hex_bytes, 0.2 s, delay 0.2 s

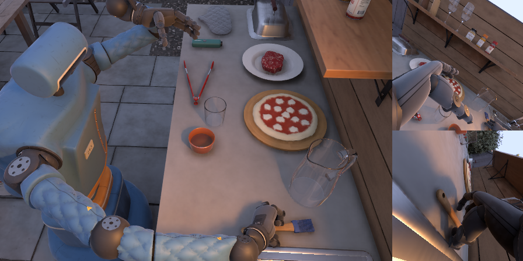R 230 833 334, 67 74 4, 10 -15 98, 28, tips 17 15 108, 27 76 109, 6 44 75, -13 41 66. L -49 501 795, 56 34 -76, -80 0 -60, 96, tips 17 13 122, 29 -106 124, 6 -107 125, -18 -107 121. Camera 840, 0 77 64, 100 0 0

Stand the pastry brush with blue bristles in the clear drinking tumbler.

800800800800800800CF580080D8007FC7D37FF800800800800800800800800800800800800000800800800800800800800800800800800800
